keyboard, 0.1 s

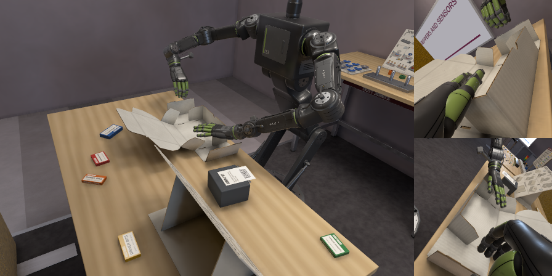R -109 609 1388, 1 100 -5, 43 -5 -90, 34, tips 15 22 124, 21 71 125, 4 71 125, -13 72 121, -27 74 109. L 54 715 1096, -33 91 25, 83 40 -39, 30, tips 57 -103 74, 27 -143 97, 4 -154 102, -18 -145 97, -36 -118 91. Base. Camera 729, 2 53 85, 100 -3 0

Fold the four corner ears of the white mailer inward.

-
